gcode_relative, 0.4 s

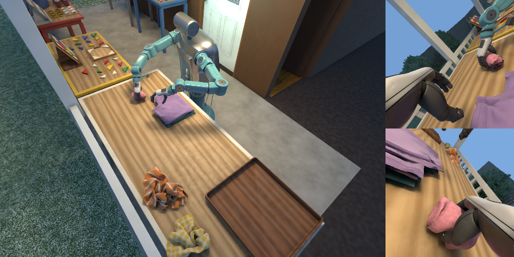R 615 104 822, 1 2 -100, 45 89 2, 26, tips 15 26 124, 21 67 126, 4 68 125. L 532 367 971, 27 -12 -96, -88 38 -29, 54, tips 15 -12 125, 21 -81 125, 4 -81 125. Base. Camera 820 1421 1970, -31 -56 -77, -90 44 4

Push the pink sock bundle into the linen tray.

T1 G91 G1 X-2.0 Y-3.8 Z46.2 A0.4 B0.0 C-3.8 S24.2
T1 M100 (middle) 0.0 -1.0 -0.7
T2 G91 G1 X0.0 Y0.0 Z0.0 A0.0 B0.0 C0.0 S54.7
